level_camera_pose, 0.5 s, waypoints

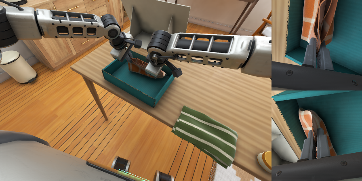R 97 377 399, 13 89 43, -52 43 -74, 4. L -27 379 485, 30 90 33, -52 44 -73, 5. Base. Head 17 53. Camera 461, 0 80 60, 100 0 0
R524594350513589543448543426004 L493595371530590533448544427005 B500500500 E500500

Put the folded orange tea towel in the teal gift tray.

R520599344515588545449546427002 L489600365531589534449546427004
